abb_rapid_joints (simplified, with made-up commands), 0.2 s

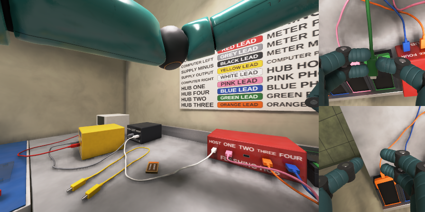R joints 111 108 -68 115 113 -100 -35, 393 -389 217, -1 0 -100, 32 95 0, 23, tips 0 -20 146, 12 19 147, -12 19 147. L joints 118 22 -64 79 -93 96 151, 491 -118 156, 11 -9 -99, 35 93 -4, 6, tips 0 13 129, 12 -9 130, -12 -11 131. Torso joints 407. Base. Head 36 0. Camera 172 53 188, 81 59 0, 59 -81 0
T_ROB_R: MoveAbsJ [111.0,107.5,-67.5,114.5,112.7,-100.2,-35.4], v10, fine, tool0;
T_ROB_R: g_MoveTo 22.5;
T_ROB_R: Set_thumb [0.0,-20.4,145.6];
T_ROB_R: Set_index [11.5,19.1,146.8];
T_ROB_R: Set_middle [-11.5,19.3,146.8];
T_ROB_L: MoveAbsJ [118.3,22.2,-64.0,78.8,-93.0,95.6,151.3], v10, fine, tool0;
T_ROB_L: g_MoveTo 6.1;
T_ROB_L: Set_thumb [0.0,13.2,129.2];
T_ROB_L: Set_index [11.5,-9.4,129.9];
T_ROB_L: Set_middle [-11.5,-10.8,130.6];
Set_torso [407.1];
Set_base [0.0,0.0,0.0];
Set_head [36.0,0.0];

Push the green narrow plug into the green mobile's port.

T_ROB_R: MoveAbsJ [111.0,107.6,-67.5,114.5,112.7,-100.2,-35.5], v10, fine, tool0;
T_ROB_R: g_MoveTo 22.7;
T_ROB_R: Set_thumb [0.0,-20.4,145.9];
T_ROB_R: Set_index [11.5,19.3,146.7];
T_ROB_R: Set_middle [-11.5,19.1,146.9];
T_ROB_L: MoveAbsJ [118.0,16.5,-65.7,66.7,-91.3,96.9,151.2], v300, fine, tool0;
T_ROB_L: g_MoveTo 0.0;
T_ROB_L: Set_thumb [0.0,6.8,125.4];
T_ROB_L: Set_index [11.5,-4.7,127.6];
T_ROB_L: Set_middle [-11.5,-4.7,127.6];
Set_base [0.0,0.2,0.0];
Set_head [35.9,0.0];
